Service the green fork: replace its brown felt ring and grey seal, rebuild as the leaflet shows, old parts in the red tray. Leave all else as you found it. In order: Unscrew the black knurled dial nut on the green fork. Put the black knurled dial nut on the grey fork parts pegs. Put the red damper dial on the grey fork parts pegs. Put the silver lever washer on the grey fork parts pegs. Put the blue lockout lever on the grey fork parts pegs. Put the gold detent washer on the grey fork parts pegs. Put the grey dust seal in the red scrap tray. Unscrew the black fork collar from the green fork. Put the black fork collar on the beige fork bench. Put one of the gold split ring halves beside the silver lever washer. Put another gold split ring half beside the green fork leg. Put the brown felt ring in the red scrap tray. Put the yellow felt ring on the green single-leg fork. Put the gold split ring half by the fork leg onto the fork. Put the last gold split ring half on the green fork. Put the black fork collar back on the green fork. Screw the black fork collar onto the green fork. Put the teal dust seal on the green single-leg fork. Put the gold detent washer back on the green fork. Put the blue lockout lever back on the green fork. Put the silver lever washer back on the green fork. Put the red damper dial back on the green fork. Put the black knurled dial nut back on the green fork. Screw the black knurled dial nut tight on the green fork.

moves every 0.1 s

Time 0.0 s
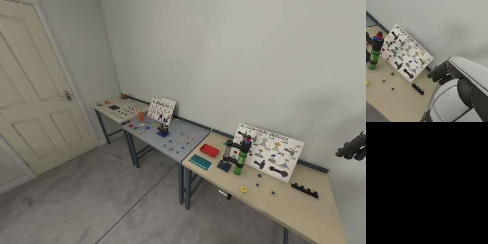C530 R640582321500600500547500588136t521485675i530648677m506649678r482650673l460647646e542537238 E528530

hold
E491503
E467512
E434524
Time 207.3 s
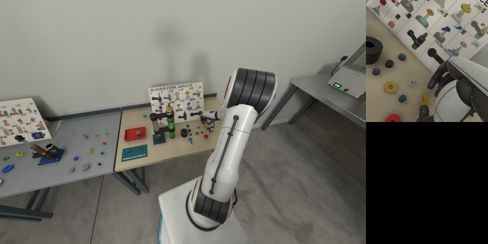C548 R544687411500600500455500589026t523533655i524600657m509562605r486557594l470556584e540545321 E477548

hold
hold
hold
R499499499
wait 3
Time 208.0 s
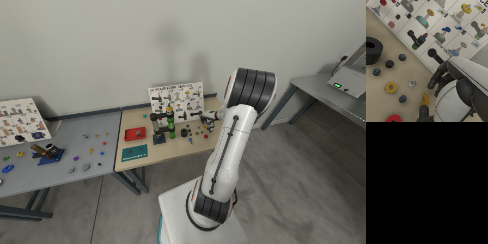C548 R544687411500600500455500589026t523533655i524600657m509562605r486557594l470556584e539545321 E477548

R500505499500498500500
R500511500500497500500
R500512500500498500500
R500509499
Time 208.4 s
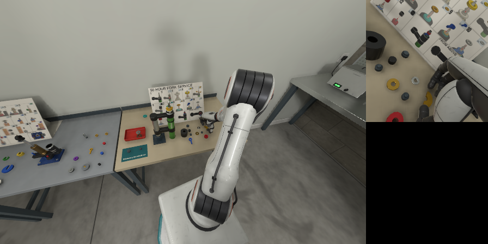C548 R544692411500600499452501588026t523533655i524600657m509562605r486557594l470556584e541547324 E477548

R500504499
hold
Ri499500500
hold
R500500499t501504500i500497500
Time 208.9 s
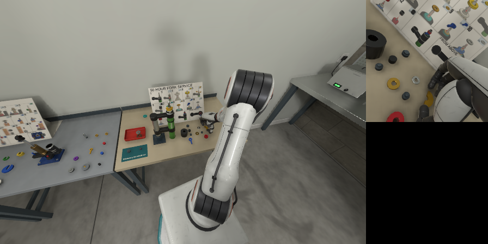C548 R544692412500600500453500588026t524534655i523600656m509562605r486557594l470556584e541547324 E477548

R500499499t501506500i501495500
R500498499
Rt500503500i500495500
Rt499499499i500499499
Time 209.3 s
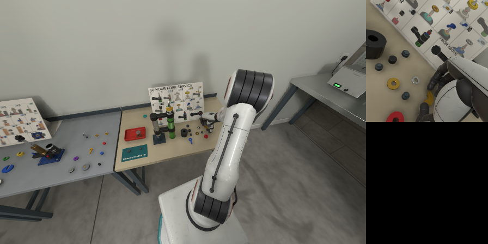C548 R544692411500600500453500588019t524538655i524595657m509562605r486557594l470556584e541547324 E477548

Rt500501499i501498499m500500497r500501497l500500498
Ri500498499m500500495r500500496l501500496
Rt500504499i500496499r500500496
Rm500500495r500500496l501501496
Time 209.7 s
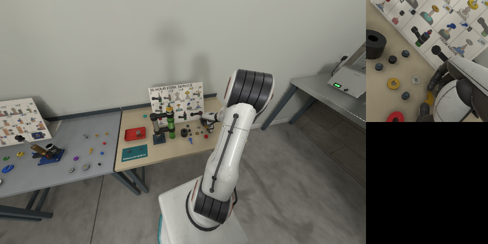C548 R544692411500600500452500588019t524538654i524594656m509562600r486557590l470556581e541547324 E477548

Rt500502500i500498500m500500496r500500496l500501496
Rm500500496r500501496
Rt500502499m500501497l500501498
Rt500503499i500497499r499502498
hold
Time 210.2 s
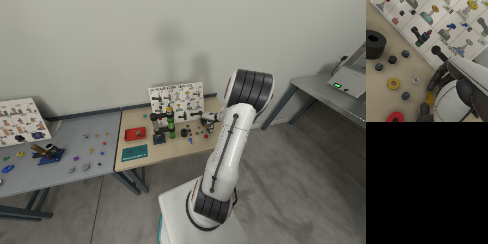C548 R544692411500600500453500588019t524538655i524594656m509563595r486558585l470558576e541547324 E477548

R500499499
hold
hold
hold
R499498500
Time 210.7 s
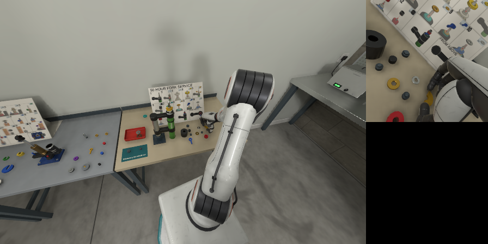C548 R544692411500600500453500588019t524538655i524594656m509563595r486559584l469558576e541547324 E477548

R499497500
R500497499
R500497499
R500496499
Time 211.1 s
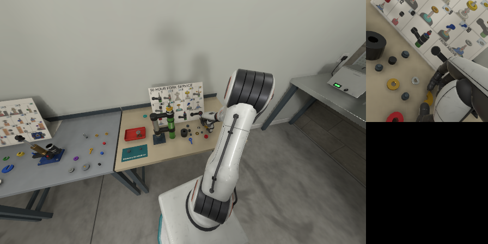C548 R544691411500600500453500588019t524538655i524594656m509563595r486559584l469558576e541547323 E477548

hold
hold
hold
R499488499500498500500
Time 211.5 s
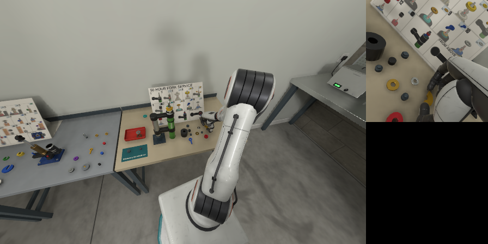C548 R544690411500600500453500588019t524538655i524594656m509563595r486559584l469558576e540546323 E477548

R497475499500496500500
R490461497500492500500
R483454495500488500500t500504499i501496499r500501499
R479449494500485500500m500500498r500501498l500501498
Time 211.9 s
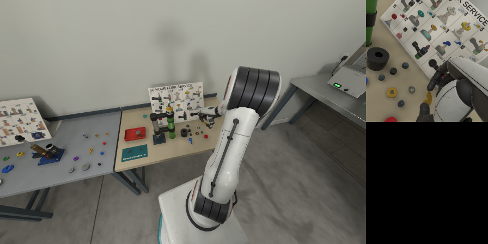C548 R540675410501600501443500582019t524538655i524594656m509563594r486559584l469558576e537541314 E477548

R477450494499483501500t500505498i501495498m500501497r500501497l500501497
R477451494499482501500i501494498m500501496r500501497
R477452493498481501500t500506498r499501497l500501498
R478454493498481501500m500500498r499501498
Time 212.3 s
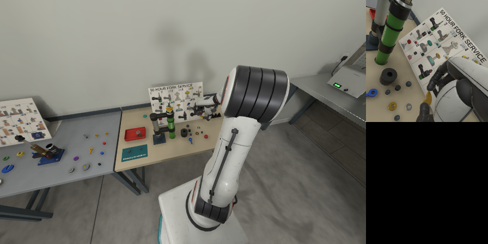C548 R530654408501600501423500564019t524538655i524594657m509564590r486560581l469559573e532537305 E477548

R479456494498481501500
R479456495498481501500r500501499
R479457495499481501500
R479458494499481501500
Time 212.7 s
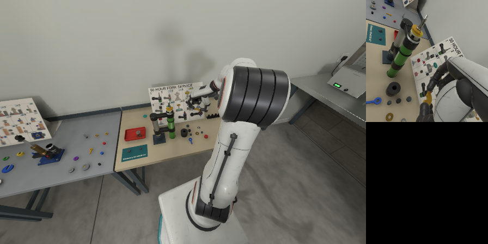C548 R521635406501600501408500540019t524538655i524594657m509564589r486561579l468560572e529536302 E477548

R479457494498481501500
R479458494498482501500
R478458494498481500500
R475458493498481500500
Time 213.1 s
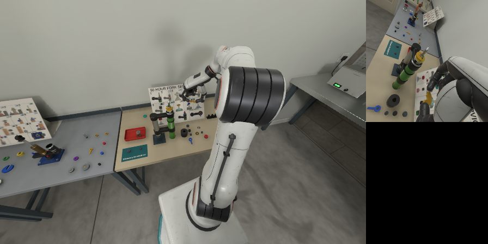C548 R512617403501600501401501512019t524538655i524594657m509564589r486561579l468560572e528536303 E477548

R471460493498482501500
R464465491499482501500
R457474489499482501500
R452487487498483500500
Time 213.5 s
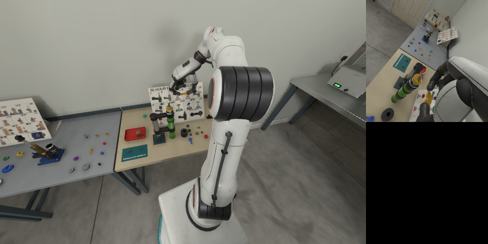C548 R497602399500600501401501485019t524538655i524594657m509564589r486561579l468560572e524536306 E477548

R450498487498485500500
R458508488499488501500
R470516491499491502500
R484525495499495502500
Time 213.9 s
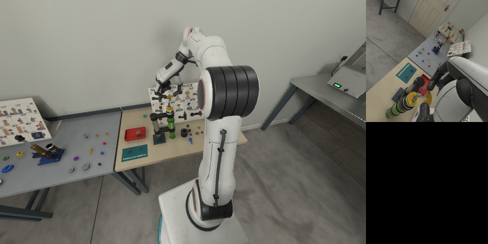C548 R480605395501600500406501467019t524538655i524594657m509564589r486561579l468560572e520537308 E477548

R495529498
R500524499500500501500
R501517499
R501508499
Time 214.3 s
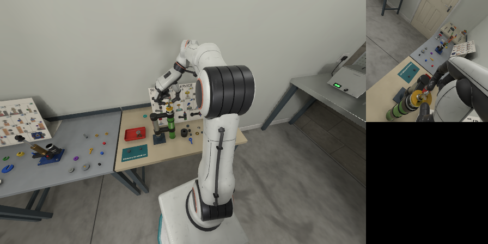C548 R478616394501600499406500465019t524538655i524594657m509564589r486561579l468560572e520538310 E477548

Rt500504499i500495498
Rt500503499i500496498
Ri500497498m500500502r500499502l501499502
Rm500499503r500499503
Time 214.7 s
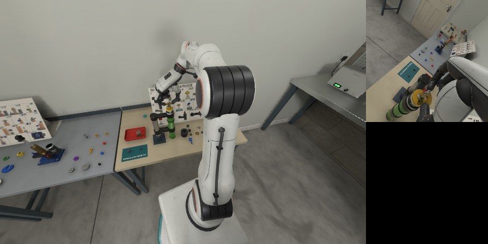C548 R478616394500600500406500466020t524538655i524594656m509564590r486561580l469559573e520538309 E477548

Rt500503499m500499504r500499503l501499503
R501500499r500499502l501499502
hold
hold
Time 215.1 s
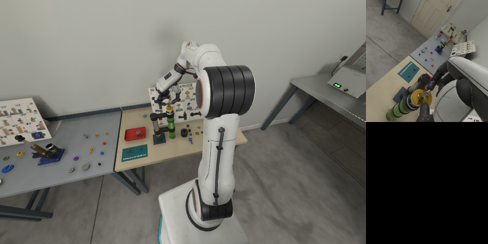C548 R478616394500600500406500466019t524538655i524594656m509563594r486559584l469558576e520538309 E477548

R501499499
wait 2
R501504499
R500509499
R500510499
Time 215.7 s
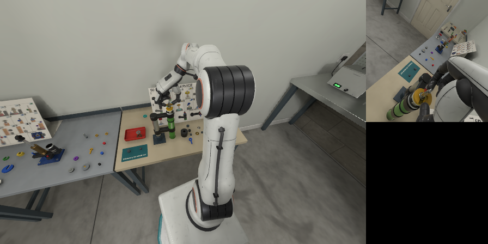C548 R478619394500600499406500466019t524538655i524594656m509563594r486559584l469558576e520538310 E477548

R501507499501500500500
R501503499
hold
hold
